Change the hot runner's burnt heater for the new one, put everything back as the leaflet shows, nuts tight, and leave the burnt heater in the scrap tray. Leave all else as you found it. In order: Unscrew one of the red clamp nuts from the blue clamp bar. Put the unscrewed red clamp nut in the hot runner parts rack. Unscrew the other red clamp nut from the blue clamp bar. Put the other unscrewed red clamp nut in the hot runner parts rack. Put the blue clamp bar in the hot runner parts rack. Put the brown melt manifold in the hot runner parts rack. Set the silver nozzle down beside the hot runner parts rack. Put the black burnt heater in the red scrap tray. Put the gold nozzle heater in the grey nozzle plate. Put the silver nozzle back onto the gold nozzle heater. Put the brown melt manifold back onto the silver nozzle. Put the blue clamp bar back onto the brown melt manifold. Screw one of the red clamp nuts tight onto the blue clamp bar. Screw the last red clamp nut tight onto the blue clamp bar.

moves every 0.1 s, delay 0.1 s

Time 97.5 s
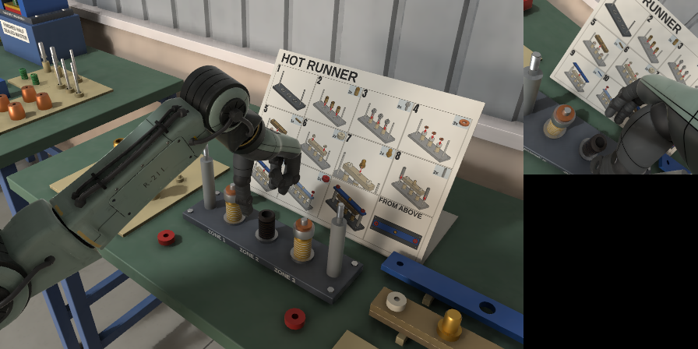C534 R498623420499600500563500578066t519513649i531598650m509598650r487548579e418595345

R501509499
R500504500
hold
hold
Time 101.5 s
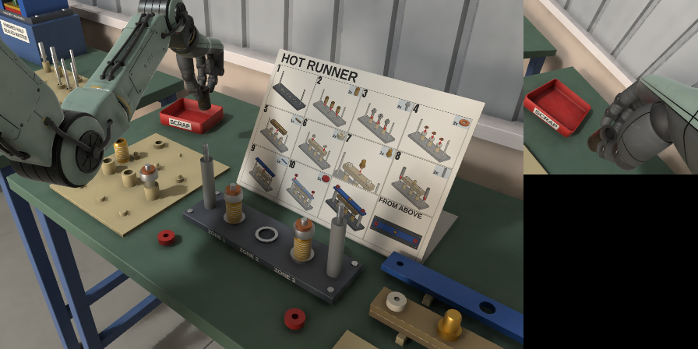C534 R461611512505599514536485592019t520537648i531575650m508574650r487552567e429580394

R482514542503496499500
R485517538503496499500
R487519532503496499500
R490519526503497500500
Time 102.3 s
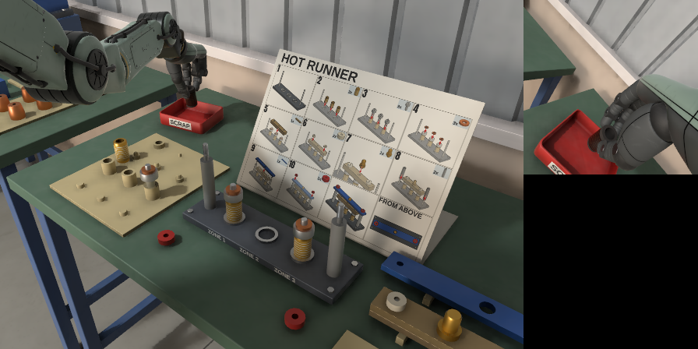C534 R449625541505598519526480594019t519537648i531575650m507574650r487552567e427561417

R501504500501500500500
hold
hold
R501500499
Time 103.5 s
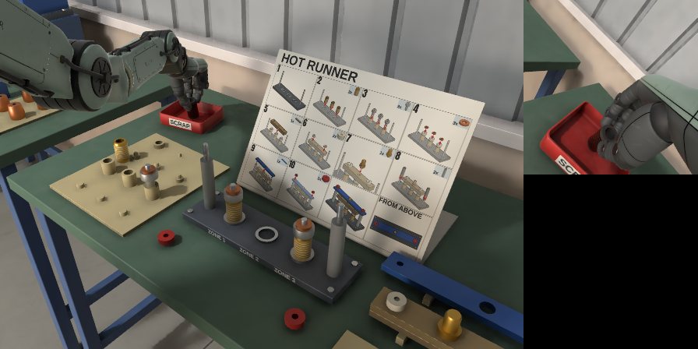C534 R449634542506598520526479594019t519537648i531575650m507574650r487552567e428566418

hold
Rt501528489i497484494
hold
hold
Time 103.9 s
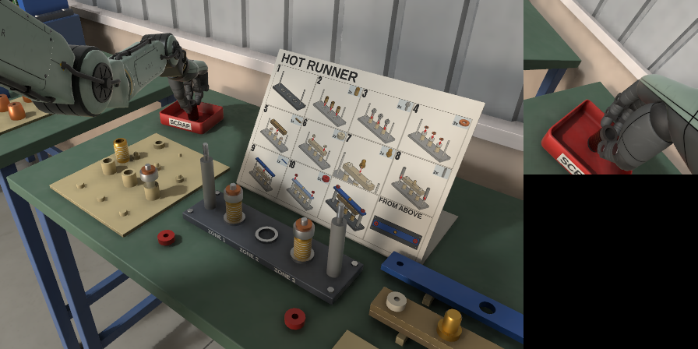C534 R449635542506598520526479594019t519537648i531575650m507574650r487552567e428568418

Rt501517495i498490497m501491497
R500500499t500503500i500498500m500498500
Rt501500500i500501500m499500500
R500501499t501500500m500501500
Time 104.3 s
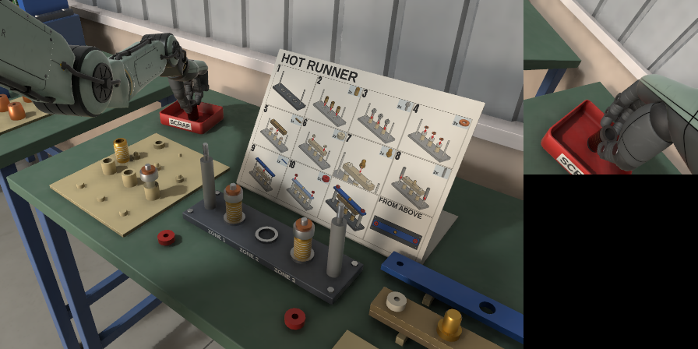C534 R450635542506598520526479594021t519536648i531576650m507575650r487552567e428568418

Rt500500499i500501499m500501499
Rt500499500i500501500
Rt500496500i500504500m500504500
Rt500492500i499508500m501509500r500498505
Rt500490500i499511500m501514500r500498506
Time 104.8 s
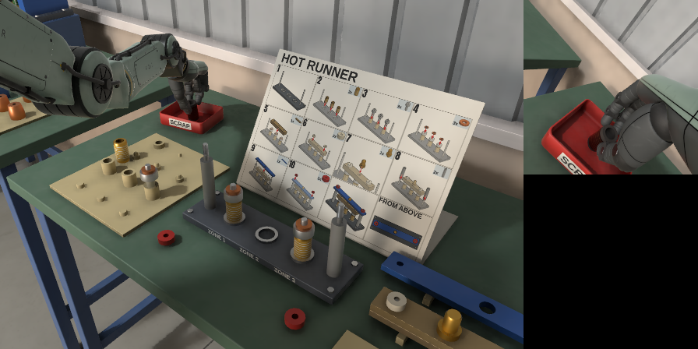C534 R450635542506598520526479594026t519534648i531579650m507578650r487552567e428568418

R500499500t500489500i500510500m501511500r500499506
R500494500i500507500r500499507e500494500
R500487500i500503500r500499506e500487500
R500482500r500499504e500482500
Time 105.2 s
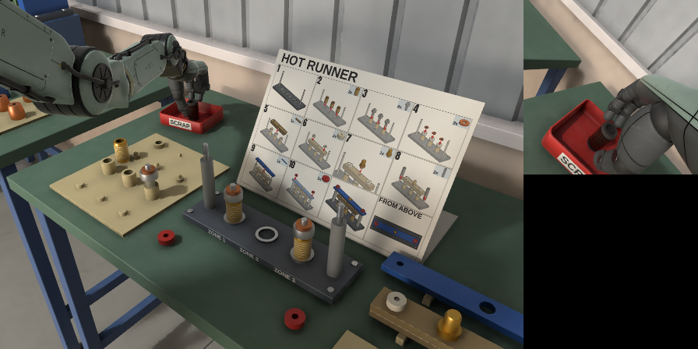C534 R449635542506598520526479594051t519521648i531591650m508592650r487550575e428567418

R500483499e500482500
R500489499r500500501e500488500
Rr500500501
R500500500
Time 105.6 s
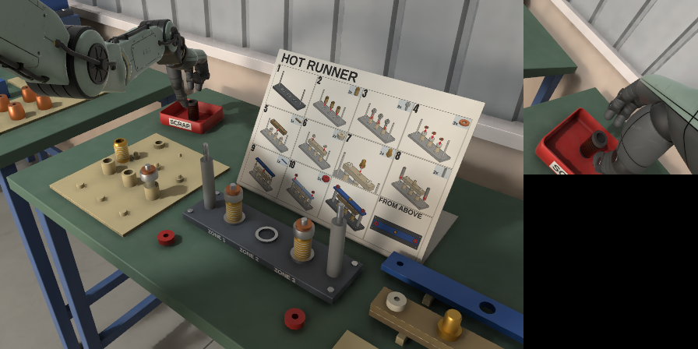C534 R449628542506598520526479594053t519520648i531592650m508592650r487549579e428560418

hold
hold
hold
R500495500t501497500i500503500m500504500
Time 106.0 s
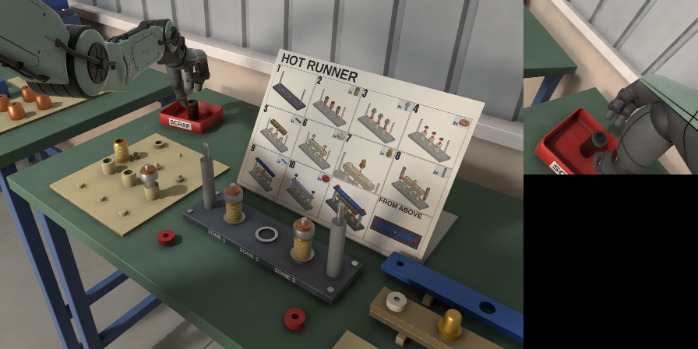C534 R449628542506598520526479594053t519520648i531592650m508592650r487549580e428560418

R500490500t501494500i500506500m500507500
R500486500i500506500
R500486499500499500500
R497489495499498500500
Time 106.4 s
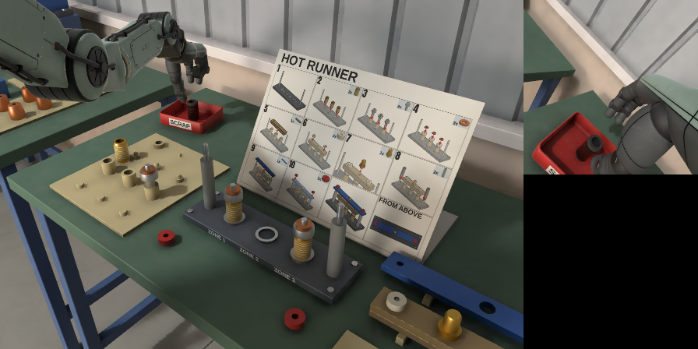C534 R449623542506598520526479594065t520515648i531598650m508598650r487549580e427561417

R494493491498496500500
R490495484498493500500
R486497476497491500500
R481500468496490500500
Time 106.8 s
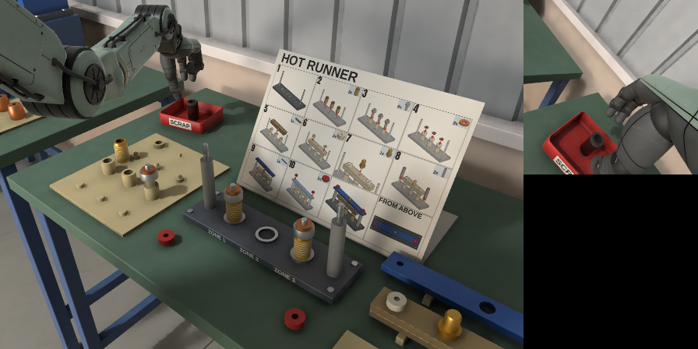C534 R446620536504598518518481597066t520514648i531599650m508599650r487549580e427566412

R476501462496488500500
R473503458495486500500
R472504457495486501500
R472506457494486501500
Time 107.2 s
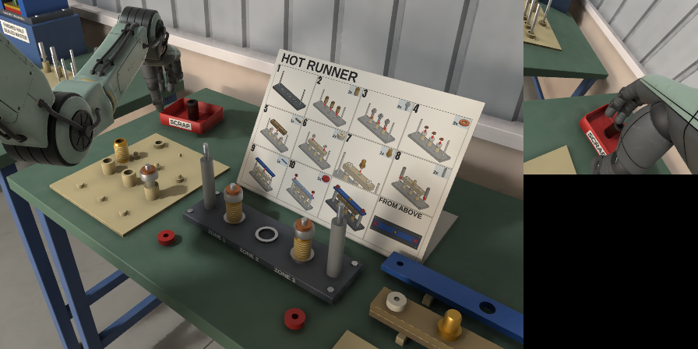C534 R435621519502599513499487599066t520514648i531599650m508599650r487549580e424577399

R473507458494486500500
R475507462495487500500
R478508466495489501500
R481508472495490501500
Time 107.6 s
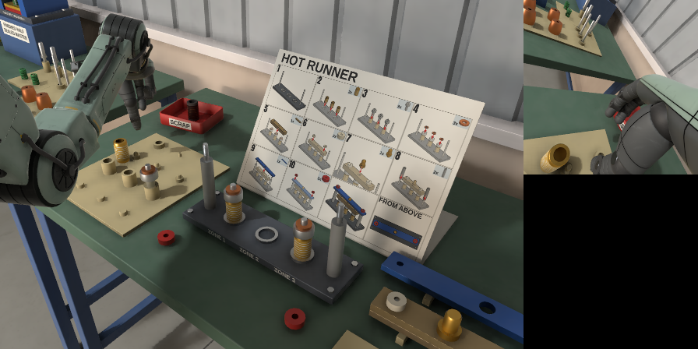C534 R423623501501600507479493598066t520514648i531599650m508599650r487549580e421585386

R484508477496491500500
R488508483496493500500
R491509488497494500500
R495507494498496501500
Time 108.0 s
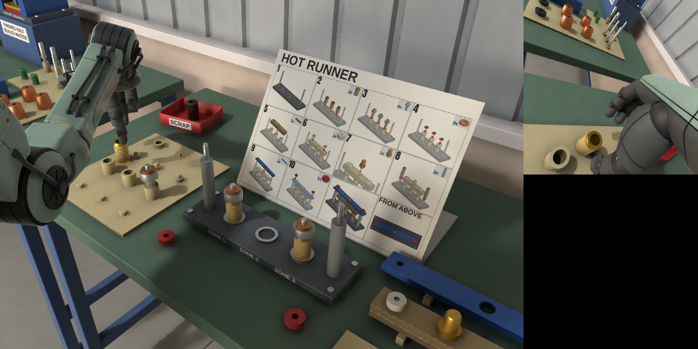C534 R417627491501600502467499595066t520514648i531599650m508599650r487549580e419588380

R497506497
R499503499499499500500
hold
hold
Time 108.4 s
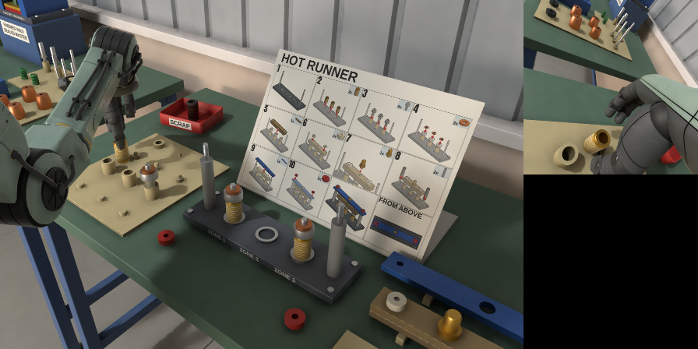C534 R416629490500600500464500593066t520514648i531599650m508599650r487549580e419588380

R501505500t500504500i500498500m500498500
R501511500t500507500i500495500m500495500
R500513500t500510500i500491500m500492500
R500511500t500511500i500490500m500490500
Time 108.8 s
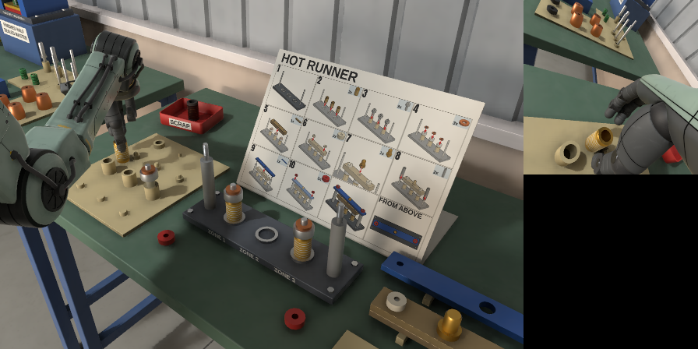C534 R416632490500600500464500593057t520519648i531595650m508595650r487549580e419588380

R500506500t500510500i500489500m500489500
R500502500t500508500i500490500m500489500
R500501499501501500500t500508500i500490500m500489500
Rt500508500i500495500m500495500
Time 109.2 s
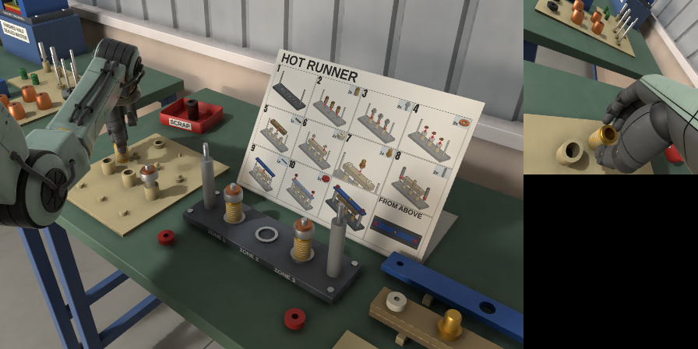C534 R416635490500600500465500594031t520531648i531581650m508581650r487549580e419588379

R500500500500500500500t499502500i500495500m500495500
R499499500t500498500i500499500m500499499
R499495500t501516495i499491497m500491496r500500498
R500491500t504535486i497484494m499484492r500500496
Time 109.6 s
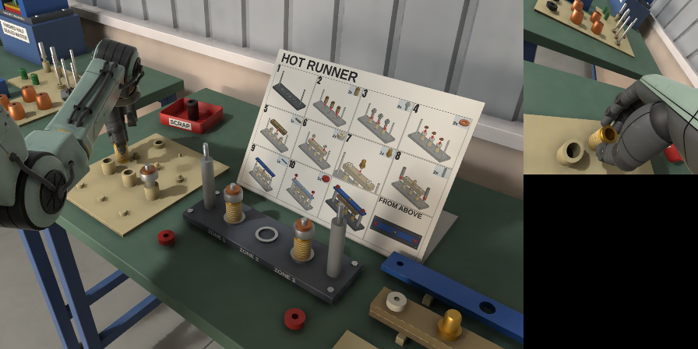C534 R416634490500600500465500594024t520533649i531577650m508576650r487549580e419588379

R501488500t506545478i497478491m499479490
R502487500t506543479i497478491r500500496
R507485500500502500500i496476491m499478490r500500497
R515484501501504500500r500500497
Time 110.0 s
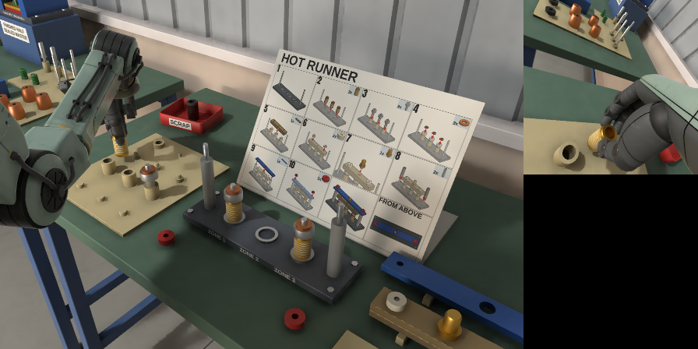C534 R416629490500600500465500594018t520538647i532575649m508575649r487549575e419588379

R527485502501505500500t505541481r500501497
R539486501501506500500t505539482i497477491m500479490r500501497
R547488499502508500500t505537484i497478492m500481491r500501497
R550492495502508500500t504534486i497480493m499482492r500501497
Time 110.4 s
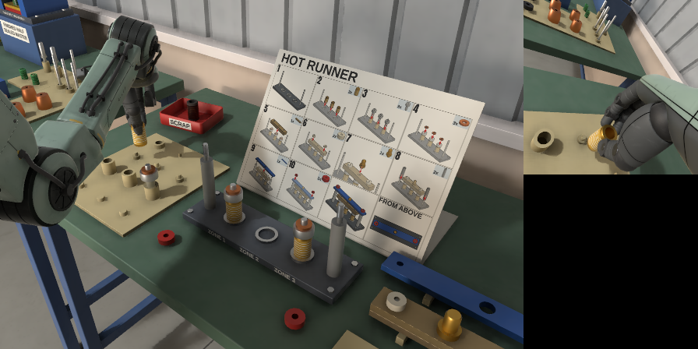C534 R430623490500600503474498596018t520538647i532576650m509575649r487550571e422588380

R549494488502508500500t504531488i496482494m498483493
R547496482502508500500t503529489i497483494m499485493r500501498
R547497476501508500500t503527490i497484494m500486494
R546497472501508499500m500487494
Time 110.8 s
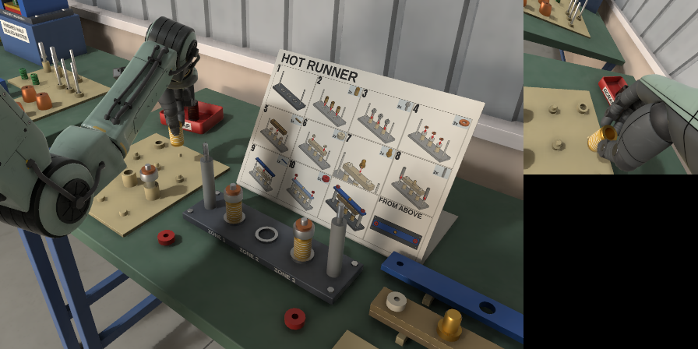C534 R452621484500600506486494599019t520537648i531575650m507575649r487551568e428588377

R544499469502508499500t503528489m500486494
R542500468502508500500t504532488i497483494m500485494
R540500466501508500500t504533487i497482494m500484493
R538500464501508499500
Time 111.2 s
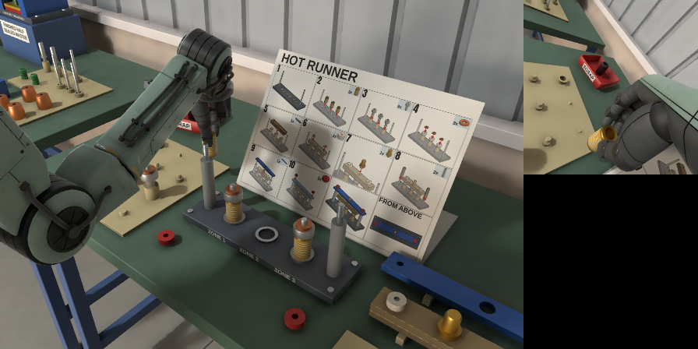C534 R471620470500600509498491600019t520537648i531575650m508575649r487551567e430591368

R537500461501508499500
R535500459501508500500t504532487
R532500458501509500500t504531488i498483494m499485493
R529500456501509499500
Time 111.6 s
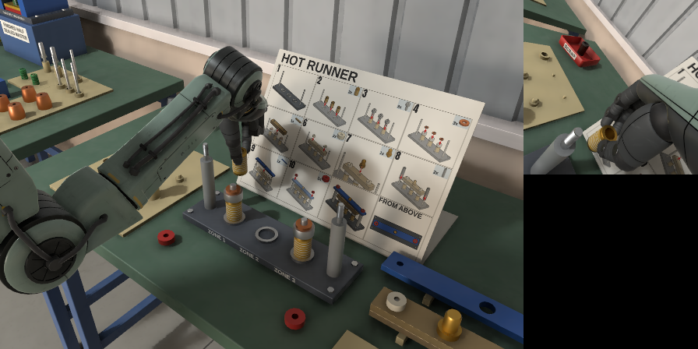C534 R487620452502599511511488599019t520537648i531575650m508575649r487551567e430593359

R523501453501508499500t503530489
R517502453501507500500t503529489m500486494
R511505456501507500500
R507507462501507500500i496484494
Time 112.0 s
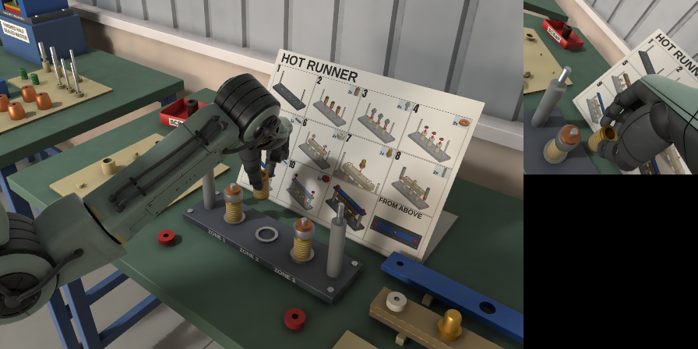C534 R497621432504599514523485596019t520537648i532575650m507574649r487551567e425595350

R504510470500506500500
R502511477500505500500
R501512486
R501512493500502500500t504531488i498483493
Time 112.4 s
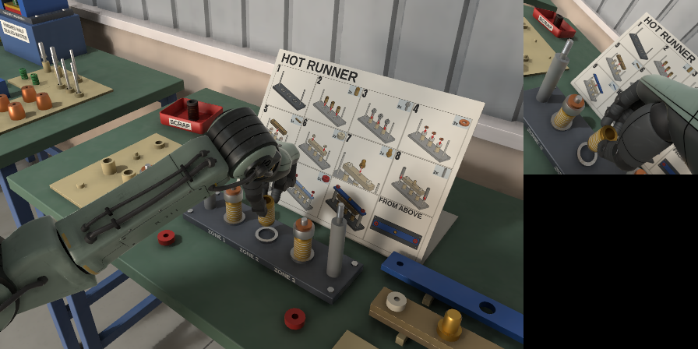C534 R499626419505599516531484594019t520537648i530575650m507574649r487551567e417595344

R501510497
R500507499499501499500
Rt504533487i496482494m500484493
Rt504534486i496481493
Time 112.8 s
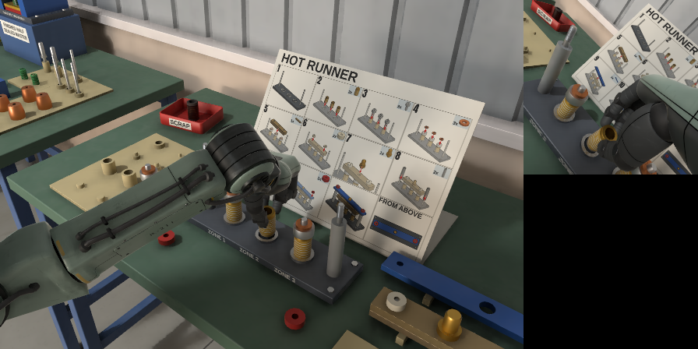C534 R499630418505599515533484593019t520537648i531575649m507574649r487551567e415595343

Rt504535486m500483493
Rt504534486
hold
R500500500501500500500
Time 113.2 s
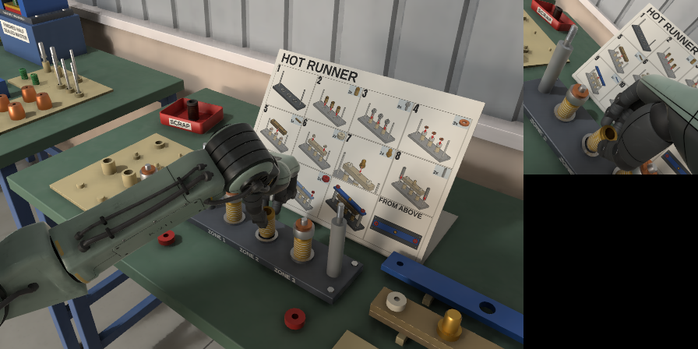C534 R499630418506599515533484593019t520538648i531575650m507574650r487551567e415595343

R499501501t504532487i497481493m500484492
R499502500501500500500
R499503500
R499503499i497482493m499485493
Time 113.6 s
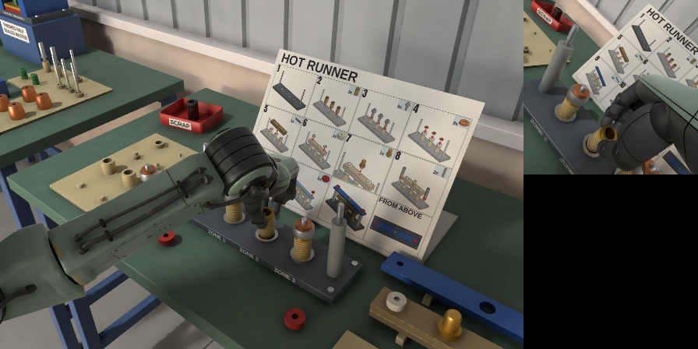C534 R499631418506599516533483593019t520537648i531575650m508574649r487551567e415596342

R499501498t503531488
R500501500497500501500
R501502504493500502500t503532487
R502502506490500503500
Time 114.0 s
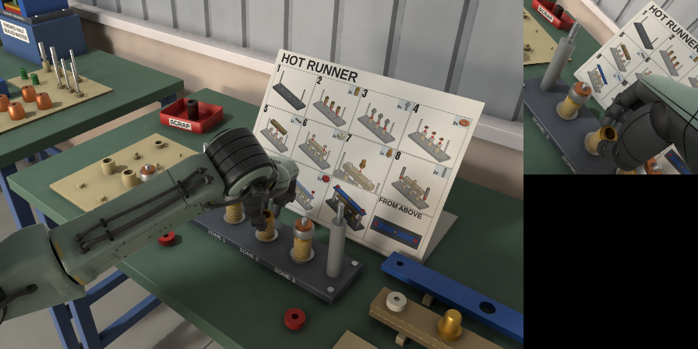C534 R498632418505599513533486593019t520537648i531575649m507574649r487551567e415596342

R502502506490500504500t504533486i497481493m500484493
R502501504494500502500
hold
hold
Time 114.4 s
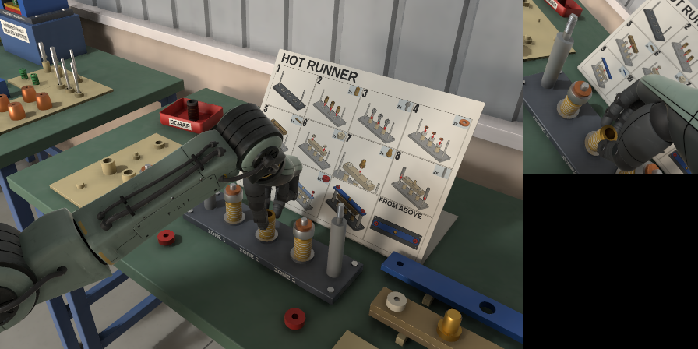C534 R499632420501600501533498594018t520537648i531575649m507574649r487551567e421595346

Rt502525491i497486495m500488495
Rt501509498i499495499m500496499
Rt500499500i500501500m500501500
hold
Ri500501500m500501500
